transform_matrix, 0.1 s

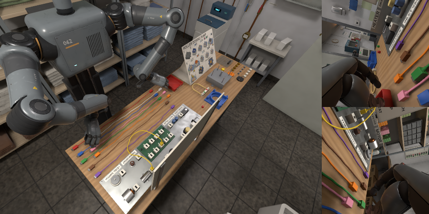R 338 -232 76, 1 -62 -79, 96 -21 18, 10, tips 17 27 124, 25 65 125, 6 44 75, -13 40 67. L 336 360 79, 2 62 -79, -96 -21 -19, 9, tips 17 -28 123, 25 -65 125, 6 -43 74, -13 -40 66. Base. Camera 791 -278 858, -36 49 -79, 75 66 8
right matrix: 0.280 0.960 0.014 0.338 0.757 -0.212 -0.618 -0.232 -0.590 0.184 -0.786 0.076; gripper: 0.010; thumb: 0.017 0.027 0.124; index: 0.025 0.065 0.125; middle: 0.006 0.044 0.075; ring: -0.013 0.040 0.067
left matrix: 0.284 -0.959 0.021 0.336 -0.759 -0.211 0.616 0.360 -0.586 -0.191 -0.787 0.079; gripper: 0.009; thumb: 0.017 -0.028 0.123; index: 0.025 -0.065 0.125; middle: 0.006 -0.043 0.074; ring: -0.013 -0.040 0.066
base: 0.000 0.000 0.000

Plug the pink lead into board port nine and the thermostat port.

right matrix: 0.281 0.960 0.020 0.335 0.749 -0.207 -0.629 -0.231 -0.600 0.191 -0.777 0.075; thumb: 0.017 0.028 0.124; middle: 0.006 0.044 0.074
left matrix: 0.280 -0.960 0.019 0.335 -0.745 -0.205 0.635 0.360 -0.605 -0.192 -0.772 0.076; middle: 0.006 -0.044 0.074; ring: -0.013 -0.041 0.066
